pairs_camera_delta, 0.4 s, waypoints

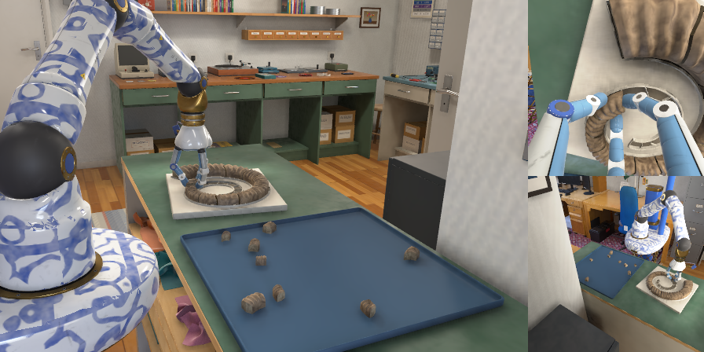R -178 12 1219, -2 95 32, 99 -2 12, 23, tips 0 -22 147, 15 8 146, -17 11 147. Base. Camera 441, 2 -95 -32

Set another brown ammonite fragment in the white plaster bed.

position x=-1 y=+2 z=+1 rotation rx=-0.1 ry=+0.0 rz=+0.0 grip=+2 thumb thumb_x=+0 thumb_y=-1 thumb_z=+0 index index_x=+1 index_y=+1 index_z=+0 middle middle_x=-1 middle_y=+0 middle_z=+0 | base forward=+0 left=+0 turn_left=+0.0
